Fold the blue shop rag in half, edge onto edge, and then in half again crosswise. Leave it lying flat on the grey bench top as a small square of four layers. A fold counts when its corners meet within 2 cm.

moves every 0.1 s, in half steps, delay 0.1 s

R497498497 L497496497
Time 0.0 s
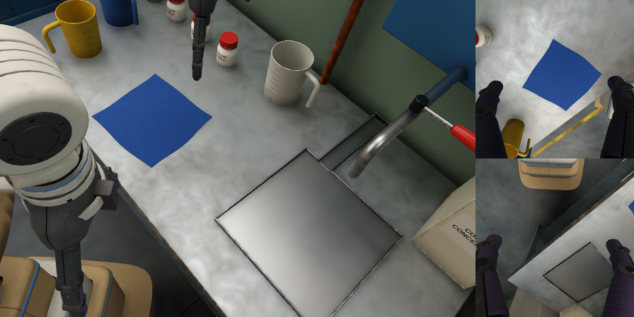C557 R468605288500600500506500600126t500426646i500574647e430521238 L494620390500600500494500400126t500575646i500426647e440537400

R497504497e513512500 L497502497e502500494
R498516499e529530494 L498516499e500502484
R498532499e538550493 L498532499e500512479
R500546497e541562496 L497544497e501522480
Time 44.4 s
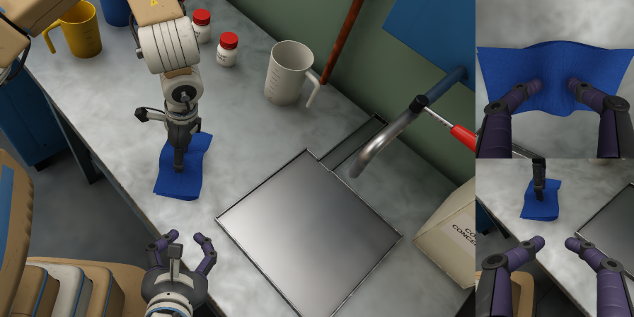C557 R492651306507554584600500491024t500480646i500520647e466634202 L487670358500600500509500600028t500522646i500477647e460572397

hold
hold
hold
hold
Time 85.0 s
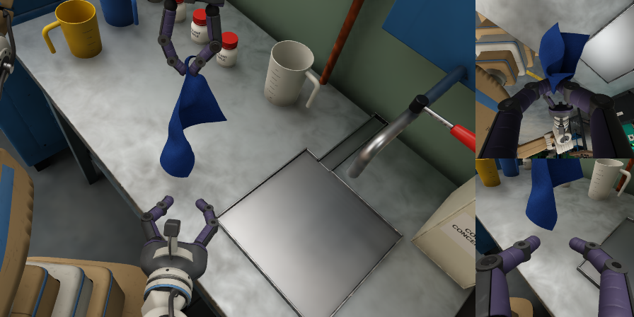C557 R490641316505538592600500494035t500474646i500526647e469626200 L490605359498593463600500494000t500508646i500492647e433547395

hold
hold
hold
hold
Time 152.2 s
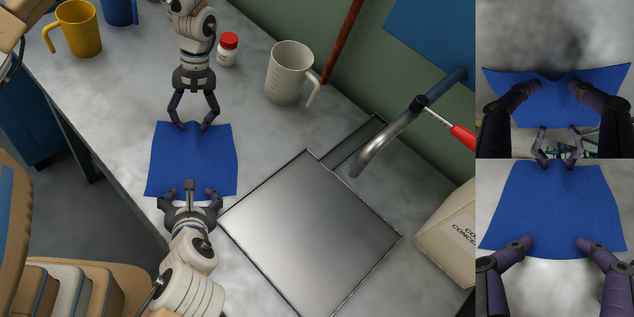C557 R492671337497561579600500504052t500465646i500534647e467625233 L491670380501594466600500504026t500521646i500479647e440585417

hold
Li500503500
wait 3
Rt500519500i500481500
Ri500479500
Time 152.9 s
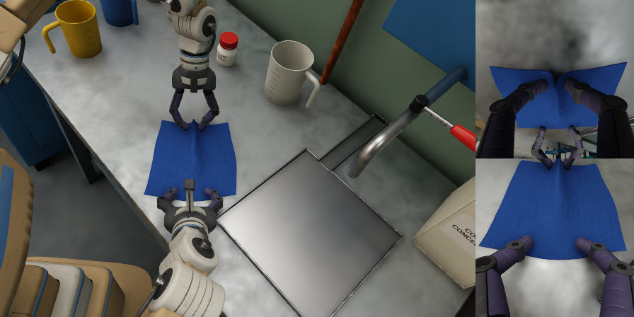C557 R492671337497561579600500504052t500465646i500534647e467625233 L491670380501594466600500504018t500519645i500484646e439586417

Rt500512501i500483500
Rt500497502i500500501
Rt500505500i500496500
Rt500504500i500494500
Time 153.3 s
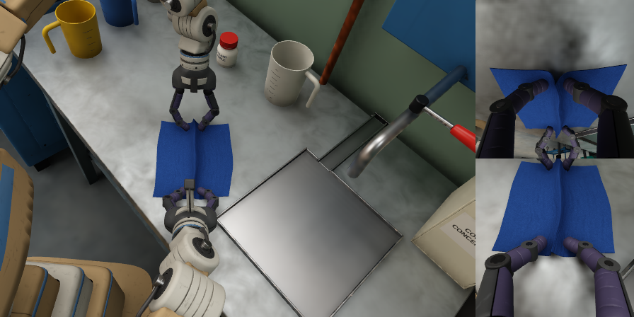C557 R492671337497561580600500504020t500482647i500519648e468625233 L491670380501594466600500504017t500518645i500485646e439586417

Ri500491499
hold
Rt500502500i500496499
Ri500499501
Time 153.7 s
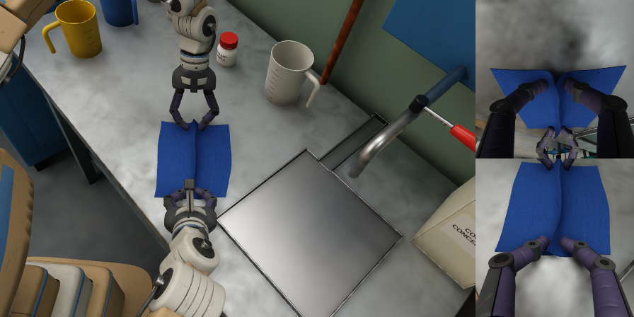C557 R492671337497561580600500504009t500486647i500512647e467625233 L491670380501594466600500504017t500518645i500485646e439586417

Rt500499501i500499501
Rt500497501i500497501
Rt500497501 Lt500495500i500507500
Lt500487500i500505500
Li500503501
hold
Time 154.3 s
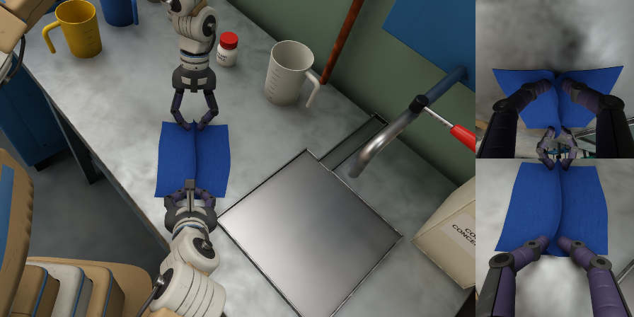C557 R493671337497561580600500504008t500485647i500510648e468624233 L491670380501594466600500504008t500513646i500489646e439586417

hold
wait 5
Rt500508499i500491499 Lt500495500i500505500
R496504499 L494502498
Rt500508499i500491498 Lt500496500i500506500
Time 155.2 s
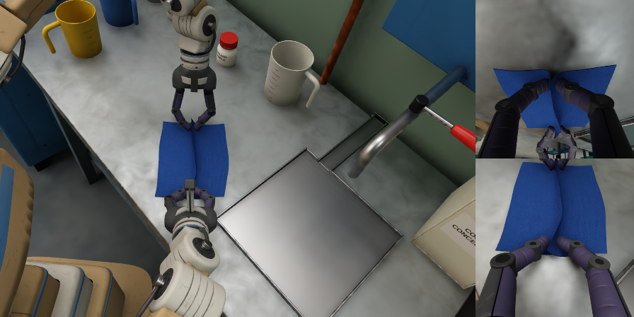C557 R493671337497561580600500504002t500489647i500507648e468624233 L491670380502594466600500504002t500507647i500489647e439586417

Rt500504498i500494497 Lt500491496i500512495
Rt500516492i500476487 Lt500479488i500530483
Rt500527484i500461473 Lt500468479i500543469
Rt500534478i500452461 Lt500466477i500545465
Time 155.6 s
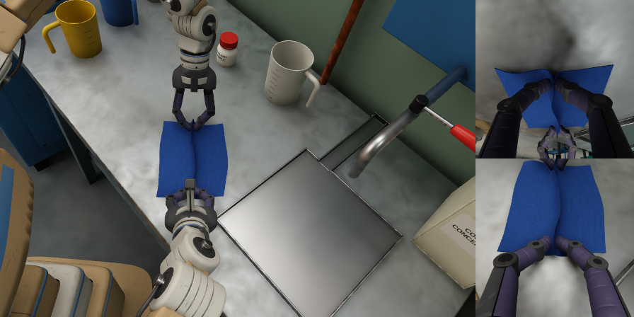C557 R493671337497561579600500504000t500490647i500507648e468624234 L491670380502594466600500504000t500506647i500490647e439586417

Rt500534478 Lt500467477
hold
Li500545466
hold
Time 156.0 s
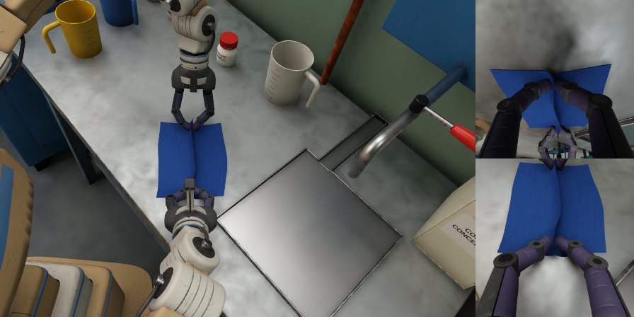C557 R492671337497561579600500504000t500491647i500507648e467624234 L491670380501594466600500504000t500506646i500491646e439586417

hold
R495494496498500499500 L497494500
R497478497498500496500 L497478500501500496500
R500456497499500486500t500532480i500455465 L500458497500500484500t500469479i500542470
R501440496501500472500t500526485i500461474 L503442497501500472500t500474484i500535478
R505434497501500459500t500521490i500469482e512474476 L504432498501500459500t500480489i500527485
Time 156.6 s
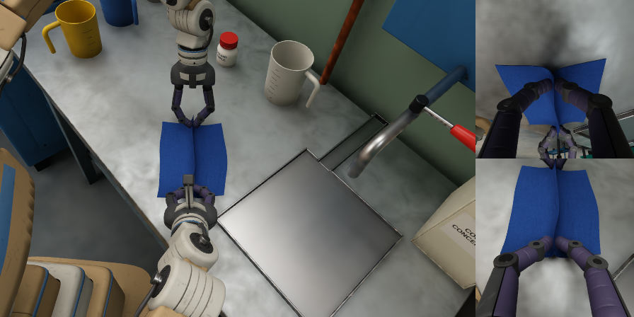C557 R493667337500562579600495504000t500491647i500507648e468623232 L491666380506594466600495504000t500506647i500491646e435586419

R513430498503500450500t500518491i500472485e514468478 L508430499503500450500t500481490i500526487
R515436497502500446500e510476479 L513436500503500447500t500478488i500530483
R515442497503500444500e507484482 L514444499502500446500t500475485i500534479e447598507
R510458498503500457500 L510460498501500459500t500472482i500537475e457568500
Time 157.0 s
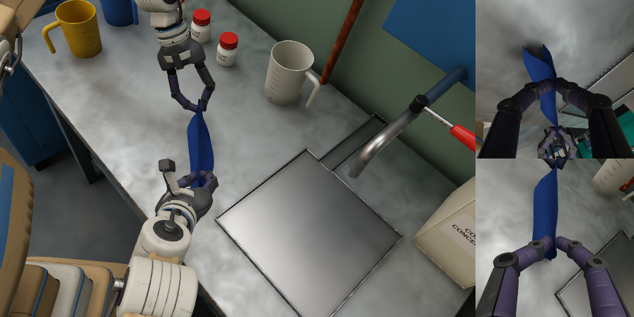C557 R496652337522556580591460504000t500490647i500507648e471617226 L495652381539586468591459503000t500506647i500492646e420602425

R503478497 L503480500501500480500t500470480i500540471
R500494497501500496500 L501494498501500496500i500540472
Lt500476486i500533480
Lt500481490i500525487
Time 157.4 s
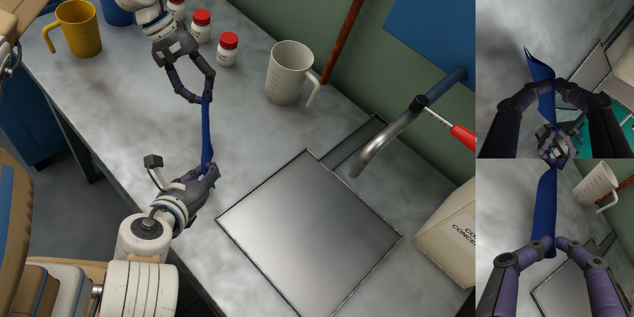C557 R498647337532550580582443503000t500490647i500507648e472616225 L497647381555577468582443503000t500506647i500491646e415611425

L496496499t500482491i500524488
hold
hold
hold
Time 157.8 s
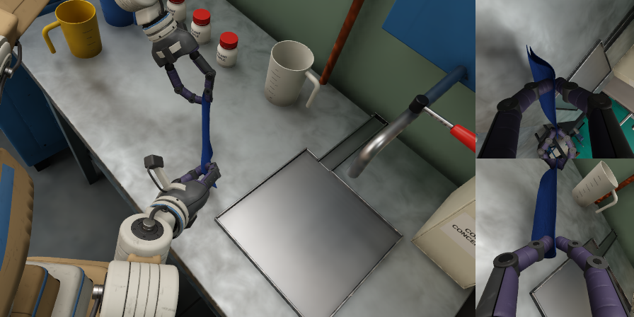C557 R498647337532550580582443503000t500490647i500507648e472616225 L497647381555577468582443503000t500506647i500491647e415611425

hold
hold
hold
hold
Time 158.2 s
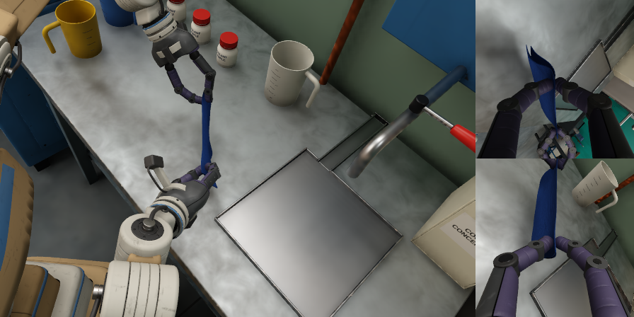C557 R498647337532550580582443503000t500490647i500507648e472616225 L497647381555577468582443503000t500506647i500491647e415611425

hold
hold
hold
hold
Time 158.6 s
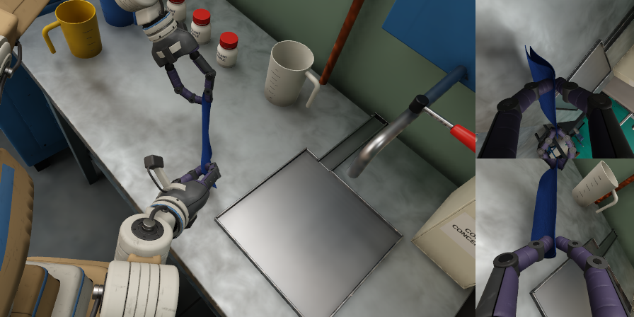C557 R498647337532550580582443503000t500490647i500507648e472616225 L497647381555577468582443503000t500506647i500491647e415611425

hold
hold
hold
hold
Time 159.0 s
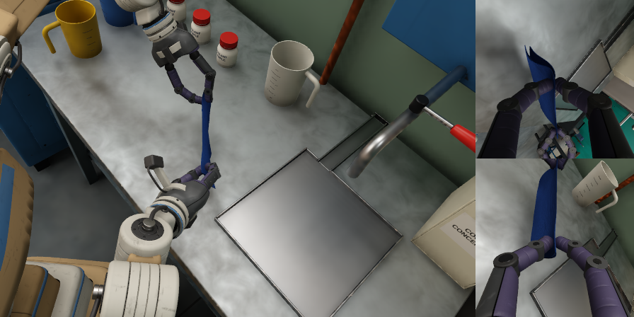C557 R498647337532550580582443503000t500490647i500507648e472616225 L497647381555577468582443503000t500506647i500491647e415611425

hold
hold
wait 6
R497508497 L497508497
R494520498 L494520498
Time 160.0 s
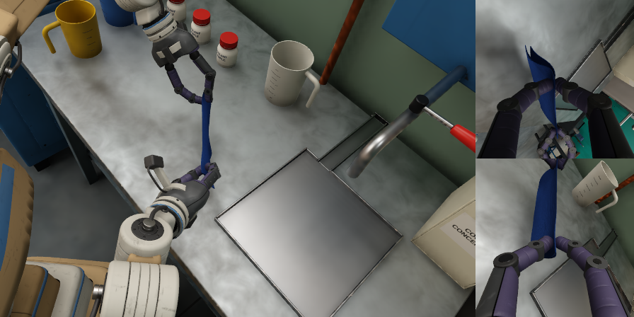C557 R498647337532550580582443503000t500490647i500507648e472616225 L497647381555577468582443503000t500506647i500491647e415611425

R489526498 L487524497e483516498
R479524497 L479524497e472514499
R469522497 L470522498e467516498
R463520497 L463520497e464524496
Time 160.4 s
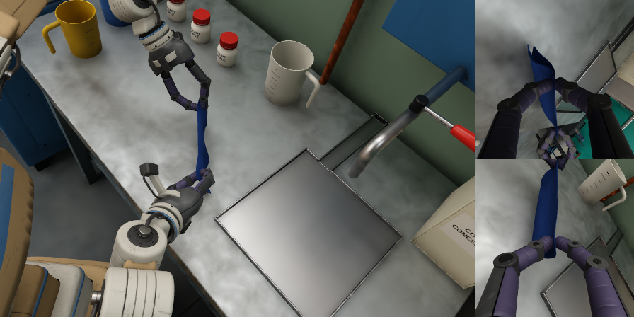C557 R495653337532550580582443503000t500490647i500507648e471620224 L494653381555577468582443503000t500506647i500491647e411614424

R459520496 L457520497e458522493
R456522496 L454522498e451520492
R456524496 L456524496e453516491
R456526496 L456526496e449514488
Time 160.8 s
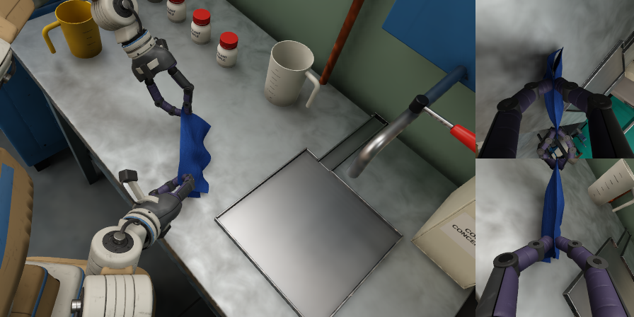C557 R486659337532550580582443503000t500490647i500507648e470625223 L485658380555577468582443503000t500506647i500491647e402619423

R459526496 L459524496e447508488
R461524496 L460522497
R467520498 L467518498
R474516499 L476516498
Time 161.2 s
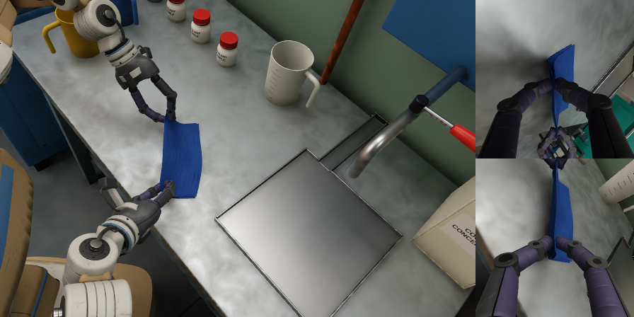C557 R478665336532550580582443503000t500490647i500507648e468630223 L476664380555577468582443503000t500506647i500491647e391622420

R483510498 L483512498
R490506497 L489506498
R494502498
hold
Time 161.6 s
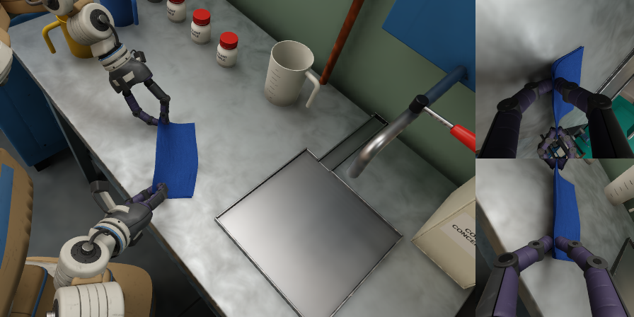C557 R475667336532550580582443503000t500490647i500506648e467633223 L473667380555577468582443503000t500506647i500491647e386625417

hold
hold
R493496496500500503500t500516493i500476487 L493496499500500503500t500485492i500521490e498480506
R487494497499500507500t500505496i500490493 L486494498499500507500t500496496i500508495e501460511
R483496498498500517500t500494499i500507498 L484494497498500517500t500509498i500494499e524464518
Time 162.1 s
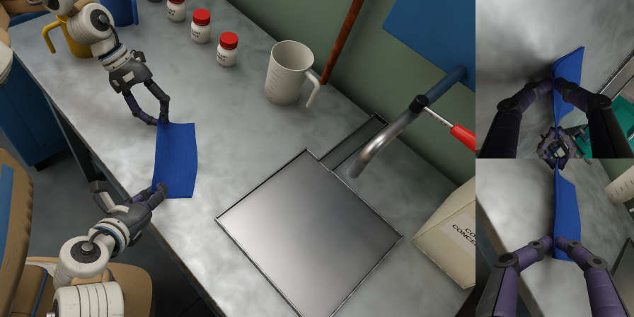C557 R474667336531550580583444503000t500490647i500507648e467633223 L473667380554578468583444503000t500506647i500491647e386624418

R481498497499500528500t500490499i500513498 L484496497499500528500t500513499i500489500e556472524
R481500497500500537500t500489500i500515499 L483498498498500536500t500514500i500487501
R481502497499500541500t500494500i500510500 L483500498499500541500t500507501i500492501
R483502498497500543500i500504501e502492510 L484502497499500544500i500497500
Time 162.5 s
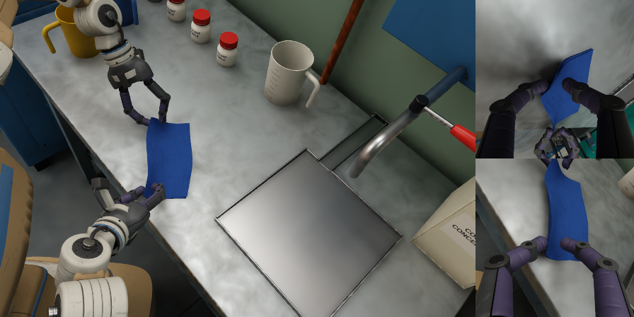C557 R470667336521556580592461503019t500481646i500517646e466633224 L469667380538586467592461504020t500519646i500482646e395616422

R486504498499498544500i500500501 L486504498499500544500t500499500
R489506498497498540500 L489504498500500540500
R491504498498500533500 L491504498498500533500
R494492498500500518500 L496492499494502513500e518482500
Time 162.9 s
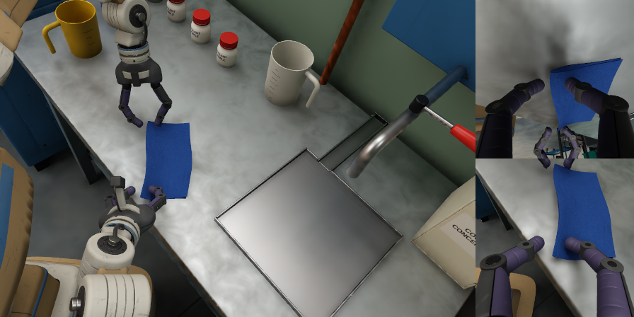C557 R467669336502561579600492504025t500479646i500520647e466633225 L466669380509594466600492504025t500521646i500480646e412606425

R497478497 L497476500487502494500e474502499
R498464493 L497464500482500484500e455516501
R499456486 L500456500480502480500e452518498
R514450475 L511450499477504478500e460514497
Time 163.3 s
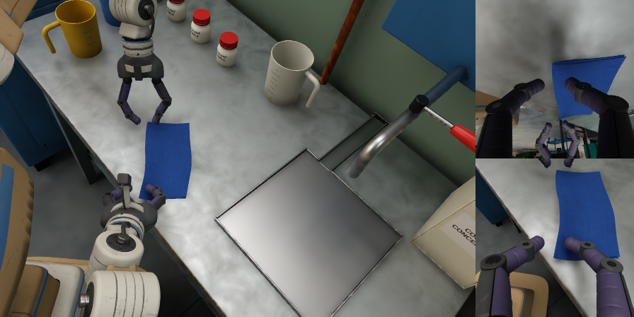C557 R466666335497561579600500504024t500479646i500520647e467631226 L465665380508590458600493504025t500521646i500480646e410605425

R526450467 L521450500476504479500e477510499
R538456465 L530454502479504487500e507502501
R544466464 L534458500485502495500
R528480477 L521474500493500499500
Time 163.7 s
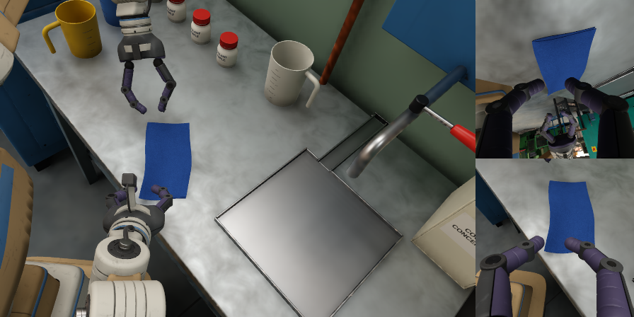C557 R472656329497561579600500504024t500479646i500520647e470625221 L470654380518580443598480503025t500521646i500480646e405608425

hold
R497496497 L497496497498500499500
L497498497
hold
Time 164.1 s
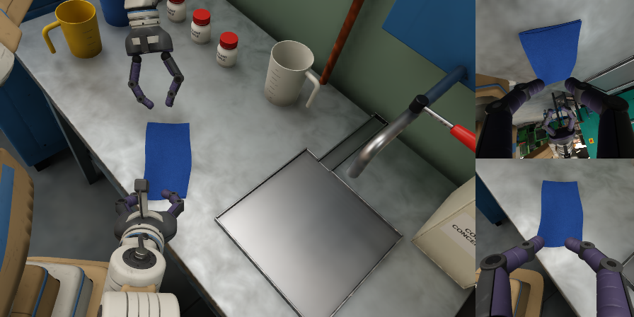C557 R476653326497561579600500504024t500479646i500520647e471623219 L473651380519578440598479504025t500521646i500480646e407607425

hold
hold
L498496496500502500500
L502496489504510498500
L508496472508522494500
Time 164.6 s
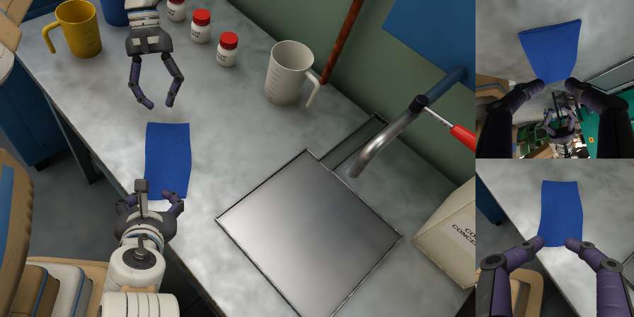C557 R476653326497561579600500504024t500479646i500520647e471623218 L473651380518578440598479503025t500521646i500480646e408607425

L512494455512534489500
L514494441517548486500
L511496433522560484500
L505498430524568484500e592444479
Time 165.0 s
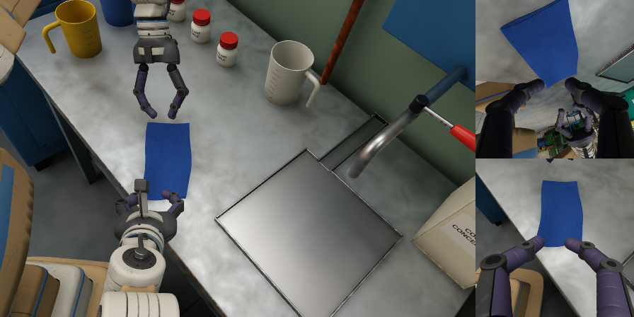C557 R476653326497561579600500504024t500479646i500520647e471623218 L476651371509582444593474476025t500521646i500480646e418601425

L498498432527574484500e593428469
L489500443530576484500e586418455
L483504456530574486500e576422449
L479504472530570489500e565422440
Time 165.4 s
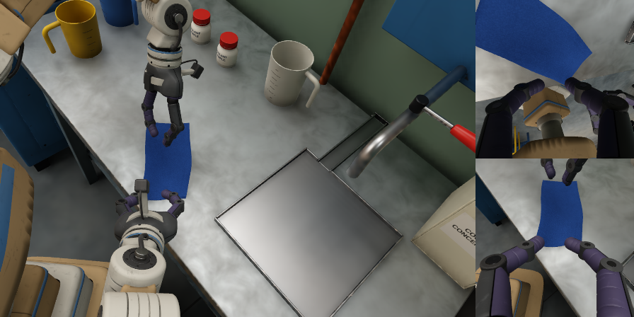C557 R476653326497561579600500504024t500479646i500520647e471623218 L475652358493592463562475426025t500521646i500480646e439586418

L479504485528562492500e551428438
L481504494525552495500e538436440
L483502501521542497500e529450448
L488498505517528499500e519466463
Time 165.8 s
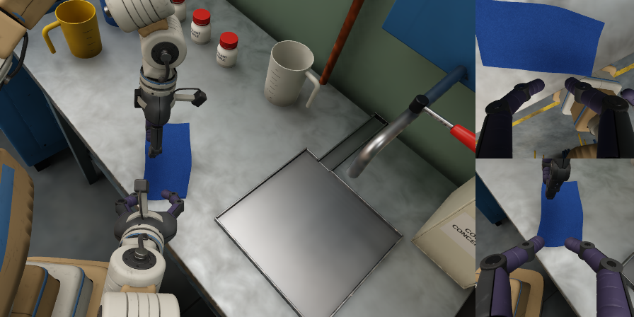C557 R476653326497561579600500504024t500479646i500520647e471623219 L471654355486598489518492402025t500521646i500480646e450570405

L492498503508516499500e510482477
L494498500503506500500
hold
hold
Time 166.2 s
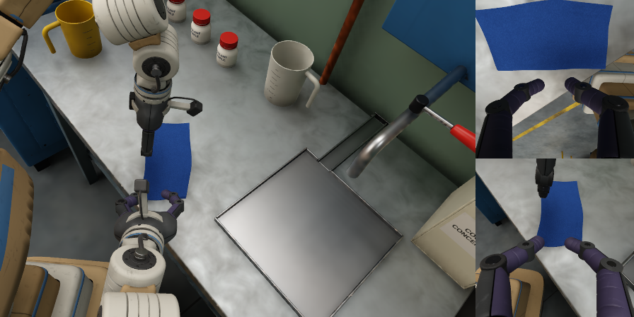C557 R476653326497561579600500504024t500479646i500520647e471623219 L470654356486599499504500400025t500521646i500480646e452565399

R497502510 L500504497t500506500i500495500
R495510522 L500510497t500513500i500487500
R494518529 L498516499
R494522532 L497520497
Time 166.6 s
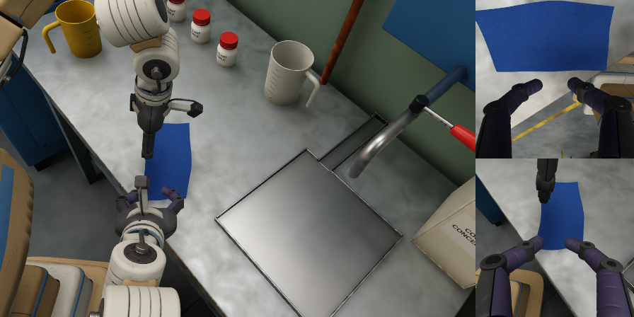C557 R476655329496561579600500504024t500479646i500520647e471623221 L470656356486599499504500400036t500527646i500475646e453565399

R492526530 L497520497i500497500
R493528526 L497520497
R496528520 L497518497
R497526513 L498514499
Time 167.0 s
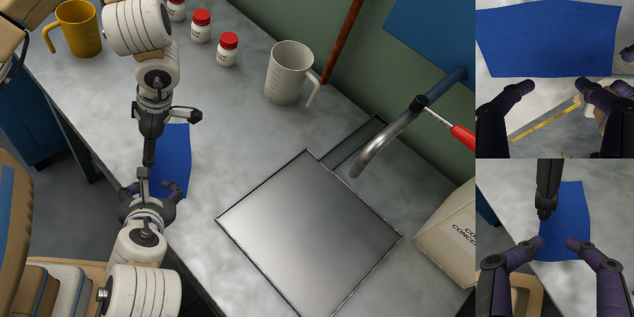C557 R475661336496562579600500504024t500479646i500520647e469626227 L470661356486599499504500400050t500533646i500467646e455568399

R498524506 L498518499
R497522500 L498524499501500498500
R497520497e498504499 L497524497
R498516499 L497518497
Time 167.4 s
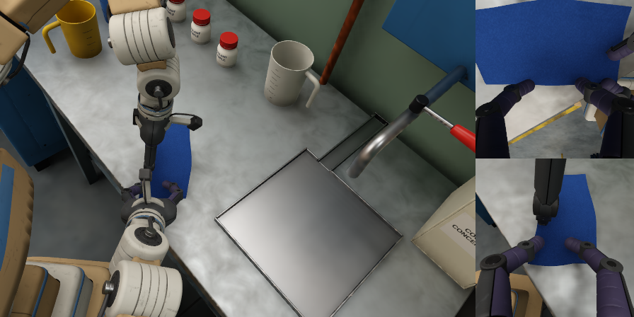C557 R474667338496561579600500504024t500479646i500520647e467629229 L470666356486599500504500400050t500533646i500467646e458570398

R498512499 L498512499500500500500
R497508497 L498508499
R497506497 L498506499
R497504497 L497504497
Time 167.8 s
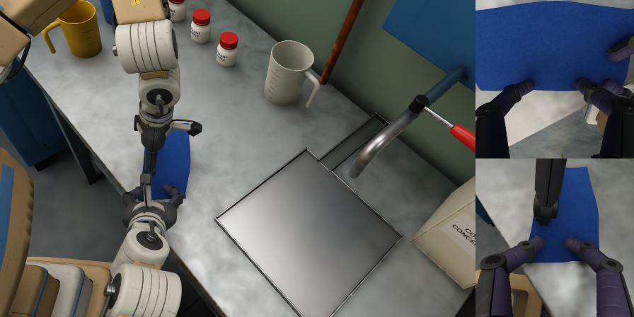C557 R474670338497561579600500504024t500479646i500520647e467630228 L470670356486599500504500400050t500533646i500467646e459572398

hold
hold
hold
R498494499 L498492499
R498488499 L498486499
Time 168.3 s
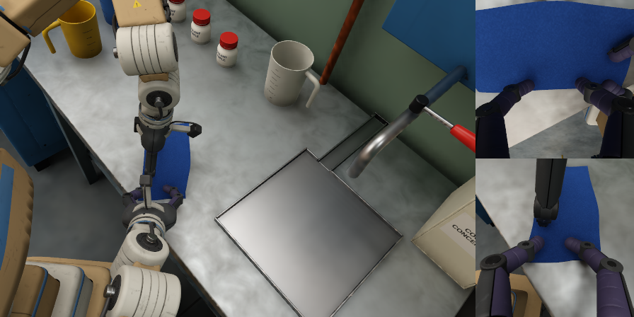C557 R474671338497561579600500504024t500479646i500520647e466631228 L470670356486599500504500400050t500533646i500467646e460572397

R498478499 L498480499
R497470497 L496472499
R497466497 L497464497
R497466497 L498464499e489490504
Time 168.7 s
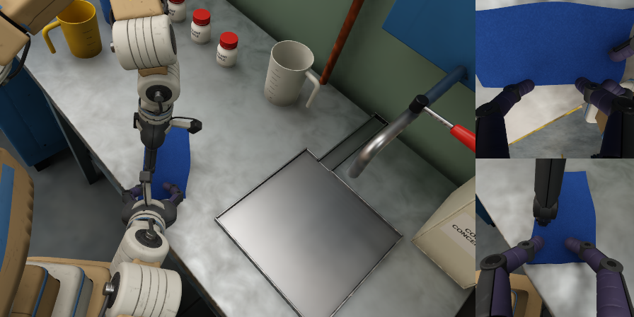C557 R475667338497561579600500504024t500479646i500520647e467629229 L470667356486599500504500400050t500533646i500467646e458570398

R498476499 L498476499
hold
R498496499
hold
